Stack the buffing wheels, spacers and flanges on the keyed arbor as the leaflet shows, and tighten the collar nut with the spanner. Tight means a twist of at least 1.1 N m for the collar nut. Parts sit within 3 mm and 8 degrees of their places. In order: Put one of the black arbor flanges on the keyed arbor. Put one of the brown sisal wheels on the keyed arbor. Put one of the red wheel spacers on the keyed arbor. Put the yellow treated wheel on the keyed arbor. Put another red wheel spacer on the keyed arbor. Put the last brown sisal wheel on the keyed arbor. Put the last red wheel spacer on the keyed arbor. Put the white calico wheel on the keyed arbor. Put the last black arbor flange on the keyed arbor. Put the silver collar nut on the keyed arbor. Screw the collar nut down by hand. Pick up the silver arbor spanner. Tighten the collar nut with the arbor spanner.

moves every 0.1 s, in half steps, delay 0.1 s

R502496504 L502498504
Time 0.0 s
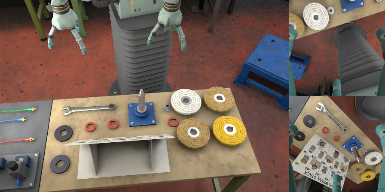C553 R427672445500600500595500531142t500418647i571541647m429541647e384620501 L525677457500600500405500470142t500582647i571459647m429459647e581634498

B503497499
B512490495
B524479490
B534470486
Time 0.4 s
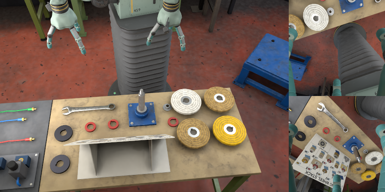C553 R425670444500600499595501530142t500418647i571541647m429541647e383620499 L524676455500600499404500470142t500582647i571459647m429459647e579634495

B542463483
B546459481
R496500500 B546458480
B542462482
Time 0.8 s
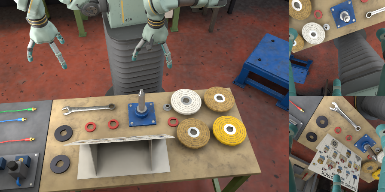C553 R407672421500600500597500525142t500418647i571541647m429541647e368620481 L506677426500600501403500476142t500582647i571459647m429459647e563634465

B535469485
B525478490
B513488495
hold
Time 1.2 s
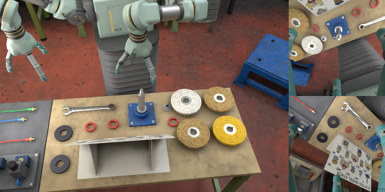C553 R396672412500600500598500521142t500418647i571541647m429541647e359620473 L495677414500600500402500479142t500582647i571459647m429459647e556633450

hold
hold
hold
hold
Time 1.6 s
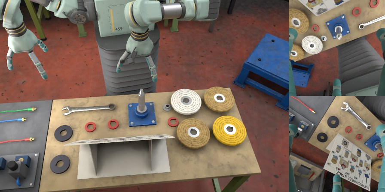C553 R397671414500600499598501522142t500418647i571541647m429541647e359620472 L496676416500600500402500479142t500582647i571459647m429459647e555633450

hold
hold
hold
hold
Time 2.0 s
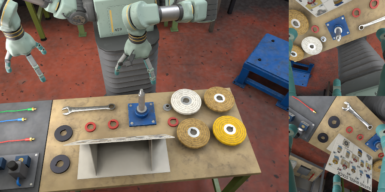C553 R396672412500600500598500522142t500418647i571541647m429541647e359620472 L495677414500600500402500479142t500582647i571459647m429459647e554634450

hold
hold
hold
hold
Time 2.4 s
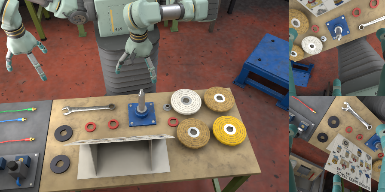C553 R397671413500600500598500522142t500418647i571541647m429541647e359620472 L496677415500600500402500479142t500582647i571459647m429459647e555634450

hold
R499496507
R496496511499502498500
R488496512499506498500
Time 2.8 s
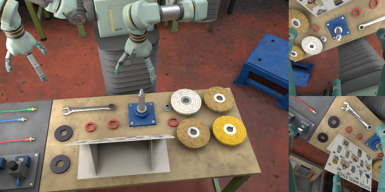C553 R396671412500600500598500522142t500418647i571541647m429541647e359620472 L496677414500600500402500479142t500582647i571459647m429459647e555634450

R481496516500508496500
R473498517500512496500e486508518
R466498523502512495500e481510525
R464500526501514493500e479512530
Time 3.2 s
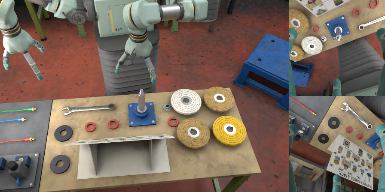C553 R392672415502600500599498516142t500418647i571541647m429541647e356622476 L496677414500600500402500479142t500582647i571459647m429459647e554634450

R460502532502516490500e473518533
R457506536504518489500e469524537
R456510539503520488500e467530538
R456514539505520487500e465536539
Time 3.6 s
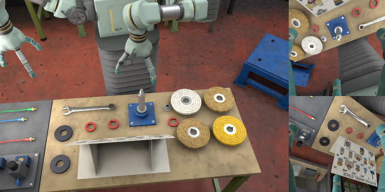C553 R387672419507600501599493508142t500418647i571541647m429541647e352624480 L496677415500600500402500479142t500582647i571459647m429459647e555634450

R457520540506520484500e463544540
R460524541507518481500e463548538
R465530543508518479500e462556536
R471534542509516478500e462562531
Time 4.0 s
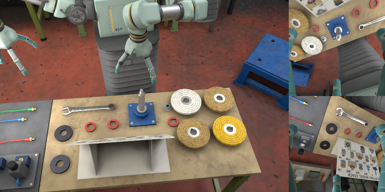C553 R379676425518598502598482496142t500418647i571541647m429541647e344633489 L496677414500600500402500479142t500582647i571459647m429459647e555634450

R480540541508514476500e464568526
R487542537510512475500e466572521
R497546535512510474500e469576515
R506548531514506473500e472578507
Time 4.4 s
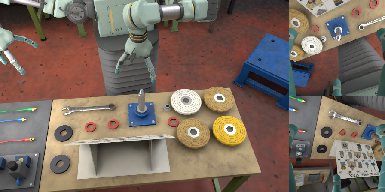C553 R376682430530595504595470488142t500418647i571541647m429541647e340642493 L496677415500600500402500479142t500582647i571459647m429459647e555634450

R516548528514504473500e476582496
R526546521514500473500e480584485
R535544517515496475500e484584476
R544542512515492475500e490580465
